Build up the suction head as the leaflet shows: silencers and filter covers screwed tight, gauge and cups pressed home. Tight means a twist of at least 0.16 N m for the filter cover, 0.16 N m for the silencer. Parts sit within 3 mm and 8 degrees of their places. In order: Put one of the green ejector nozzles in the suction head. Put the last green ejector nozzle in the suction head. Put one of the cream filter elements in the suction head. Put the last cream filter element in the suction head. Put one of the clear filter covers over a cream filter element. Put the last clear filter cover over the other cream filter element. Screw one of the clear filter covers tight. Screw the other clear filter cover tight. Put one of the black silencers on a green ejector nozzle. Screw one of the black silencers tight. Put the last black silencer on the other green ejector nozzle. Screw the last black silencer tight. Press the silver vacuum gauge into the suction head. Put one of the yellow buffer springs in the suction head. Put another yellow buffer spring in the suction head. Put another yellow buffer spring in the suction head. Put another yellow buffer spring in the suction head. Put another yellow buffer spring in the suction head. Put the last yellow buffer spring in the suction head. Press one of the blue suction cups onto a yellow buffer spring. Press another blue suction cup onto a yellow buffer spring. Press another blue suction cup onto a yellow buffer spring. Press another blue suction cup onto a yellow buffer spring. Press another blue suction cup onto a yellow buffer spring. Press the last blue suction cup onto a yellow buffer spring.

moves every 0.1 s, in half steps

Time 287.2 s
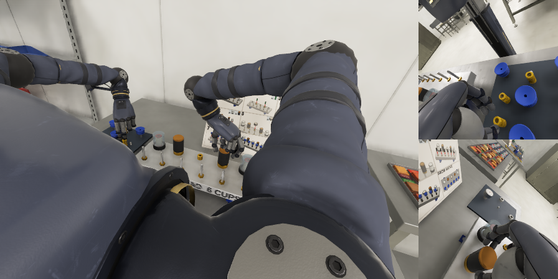C534 R518595373500600500594500467045t515517624i524576626m506577625r490540566l479540559e545518329 L419609410500600500465500594024t515473624i523434626m506434625r490460566l479461559e375540371

R501498497502384499500
R501498497500382500500e555468455
R501500497500380500500
R502500499500380500500e573480432
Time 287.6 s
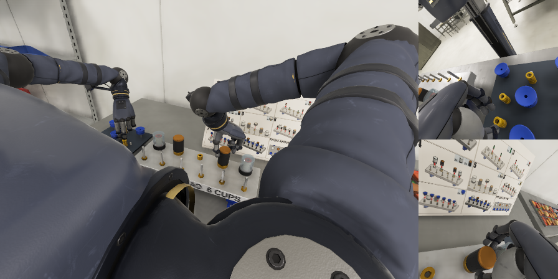C534 R518595373500600500578500562045t515517624i524576626m506577625r490540566l479539559e557511319 L419609410500600500465500594024t515473624i523434626m506434625r490460566l479461559e375540371

R500500500500382500500
R499498498500384500500e573500422
R499498498501390502500
R502500499501398502500e544498440
